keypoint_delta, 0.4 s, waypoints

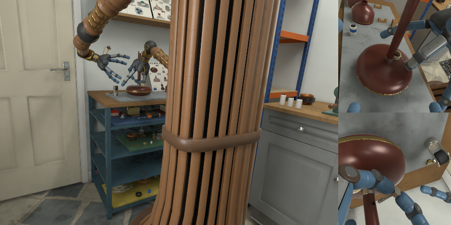R -243 147 1494, -42 82 39, -77 -55 33, 11, tips 0 -15 162, 121 0 175, 0 16 163, -121 0 174. L -337 78 1528, 91 38 19, 42 -83 -36, 195, tips 0 110 179, 110 0 179, 0 -110 179, -110 0 179. Base. Camera 1123, 1 24 97, 100 -6 0

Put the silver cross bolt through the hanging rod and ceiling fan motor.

R498508506491493504508505497t500502498i501500499m500496497r499500500 L500500500t500500500i500500500m500500500r500500500 B500500500
